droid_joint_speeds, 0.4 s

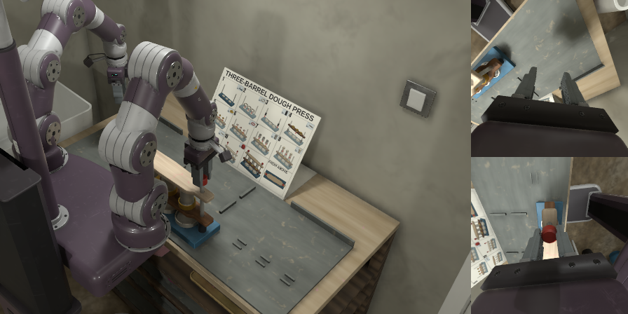R joints -10 -5 33 120 -1 32 -85, 322 -145 249, 0 -1 -100, -100 -8 0, 29. L joints 20 21 29 84 0 47 -72, 456 330 241, -1 0 -100, 79 62 -1, 50. Torso joints 778. Base. Camera -467 -836 1226, 61 45 -65, 62 -78 4

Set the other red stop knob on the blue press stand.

[-0.01, 0.02, 0.02, -0.01, 0.00, -0.03, 0.01, 0.74, 0.00, 0.00, 0.00, 0.00, 0.00, 0.00, 0.00, 0.47, 0.000, 0.000, 0.000, 0.000]
